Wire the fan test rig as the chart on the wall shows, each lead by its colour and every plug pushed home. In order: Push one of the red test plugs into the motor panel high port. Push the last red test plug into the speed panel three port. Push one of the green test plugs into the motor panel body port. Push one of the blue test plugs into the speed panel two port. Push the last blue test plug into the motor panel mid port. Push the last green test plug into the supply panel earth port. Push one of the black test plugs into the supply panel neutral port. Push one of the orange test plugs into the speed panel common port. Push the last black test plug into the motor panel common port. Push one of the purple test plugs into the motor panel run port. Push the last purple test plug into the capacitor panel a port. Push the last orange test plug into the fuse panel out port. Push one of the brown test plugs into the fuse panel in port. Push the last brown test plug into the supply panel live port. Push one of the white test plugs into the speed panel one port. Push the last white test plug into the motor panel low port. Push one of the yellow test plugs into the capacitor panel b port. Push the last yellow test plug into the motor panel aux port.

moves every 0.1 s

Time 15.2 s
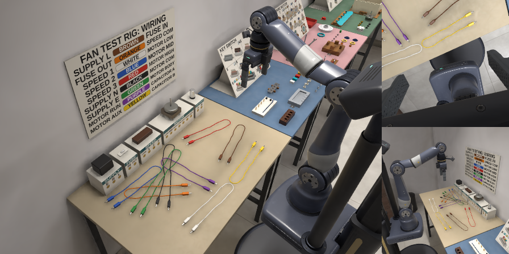C543 R559666491500600500573500569110e614635433

R501500500
B499505504
B498517513
B496533524
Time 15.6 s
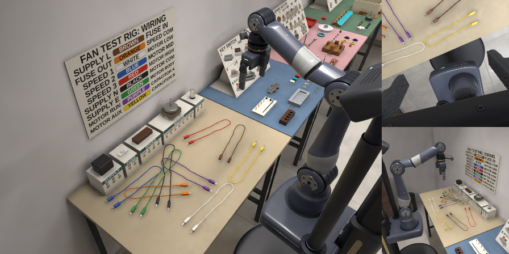C543 R554666486500600500571500571110e612635430

B494545532
B492551537
R500499499 B492550537
B494542531
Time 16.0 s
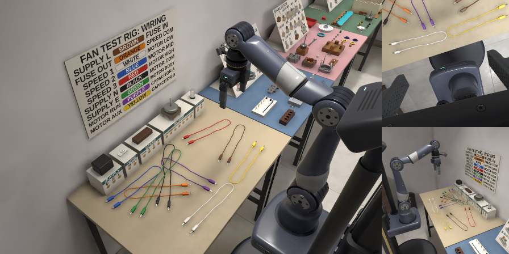C543 R534666459500600500563500578110e598635412

B497528521
B499512510
hold
hold
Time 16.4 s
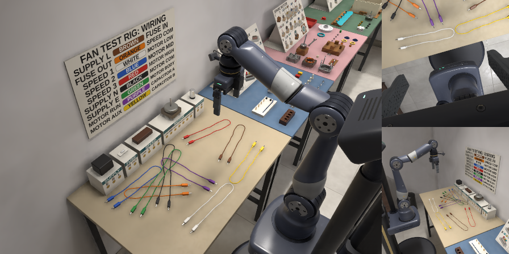C543 R530666454500600500561500579110e594635405

hold
hold
hold
hold
R496511510501497501460
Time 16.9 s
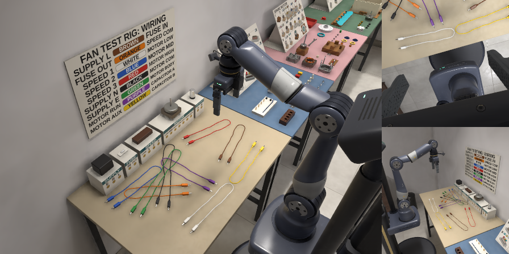C543 R530666453500600500561500579110e594635405

R491523521502492503460
R486535532503487505460
R482543540503483506460
R480546543503482507460
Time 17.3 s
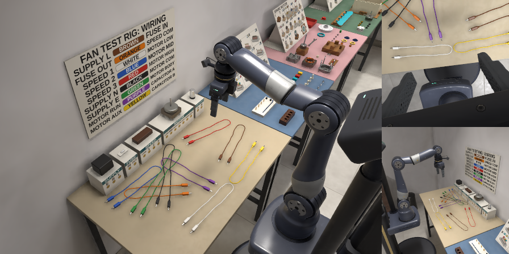C543 R524680466494600503546500589082e590635409

R479548545504481508460
R480549544504481508460
R480550542503482508462
R481550542502481509500
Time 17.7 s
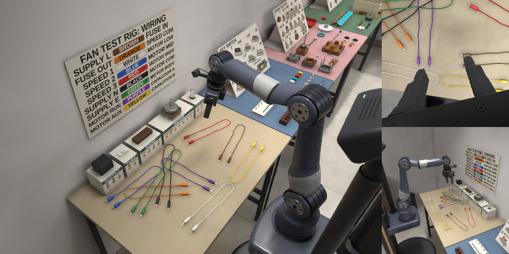C543 R515702485482598503520500598046e582638420

R481550544501481509500
R481547544501481509500
R479547543500481509500
R480547540500481508500
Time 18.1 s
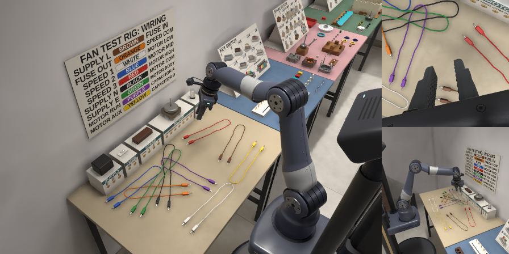C543 R506723503469595496491501600026e572646439

R480548538500481508500
R480550537499481509500
R481551536498481509500
R485552529497482508500
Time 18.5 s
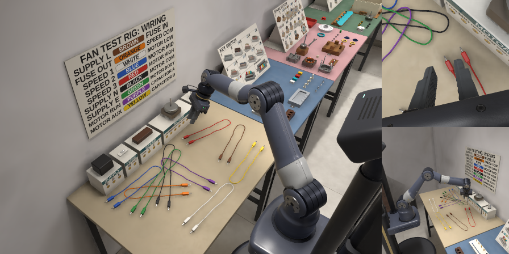C543 R499741518462591486466501594026e562665460

R490552521497484507500
R494545512498488506500
R497535506499492504500
R499517502
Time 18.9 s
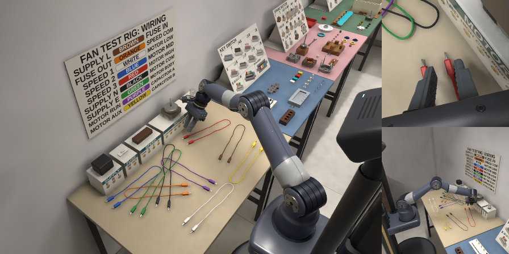C543 R495764526458587473446500584026e558683473

hold
hold
hold
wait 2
R501498498
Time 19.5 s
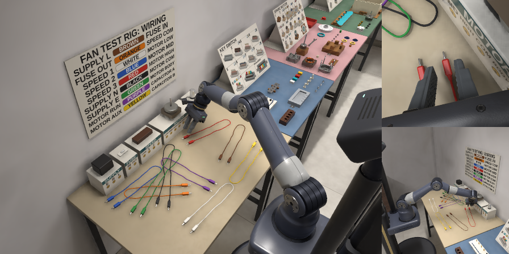C543 R494765526458587473446500584026e558684473

hold
hold
R500499500
hold
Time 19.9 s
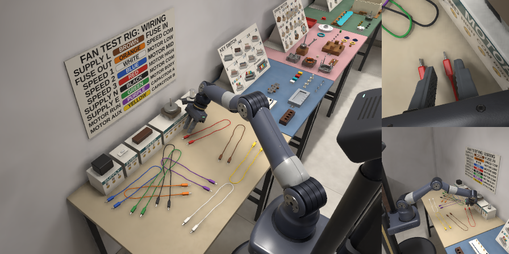C543 R494765526458587473446500584026e558683473

R501505499
R501515498
R501522498
R500523499
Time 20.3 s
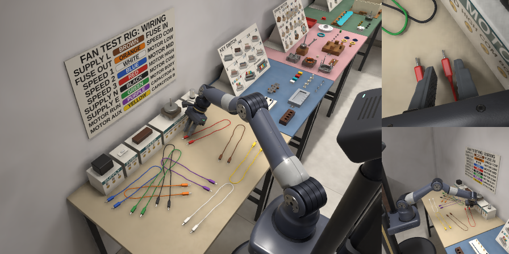C543 R494771525458587473446500584026e557686474

R500516500
R500508500
hold
hold
R501499499500500500474
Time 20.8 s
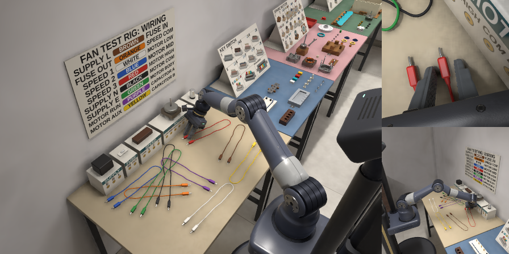C543 R494776526458587473446500584026e556688475

hold
hold
hold
hold
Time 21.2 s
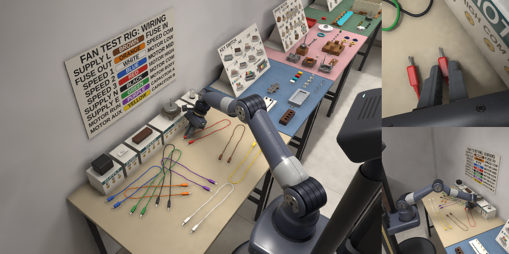C543 R494776526458587473446500584011e556688475

hold
R500497500
R500487499
R499476498
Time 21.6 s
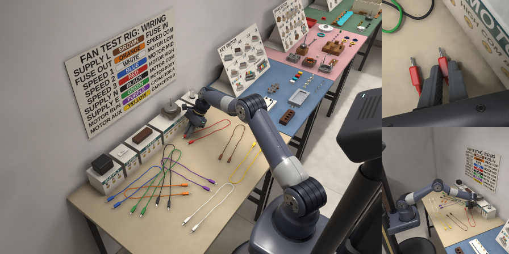C543 R494772526458587473446500584011e557687475

R498470496
R497472495
R498483496
hold
